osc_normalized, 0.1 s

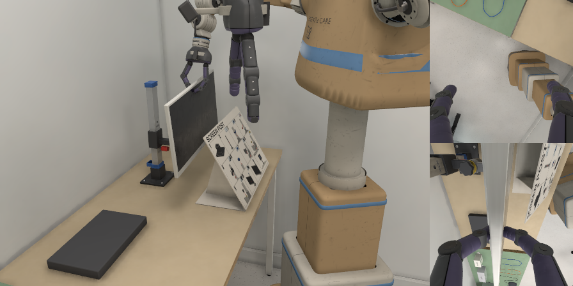R 384 -399 1166, 20 22 -96, -90 43 -9, 7, tips 0 -16 145, 0 8 145. L 351 346 1316, 0 0 -100, 0 -100 0, 126, tips 0 75 146, 0 -74 147. Base. Camera 448 862 1447, -10 -93 -36, -99 11 -3

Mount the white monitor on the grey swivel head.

[-0.023, -0.051, 0.006, 0.000, 0.000, 0.000, 1.00, 0.000, 0.000, 0.000, 0.000, 0.000, 0.000, 0.000, 0.002, -0.001, 0.000, 0.000, 0.000, -1.00, 0.000, 0.000, 0.000, 0.000, 0.000, 0.000, 0.000, 0.000, 0.000]
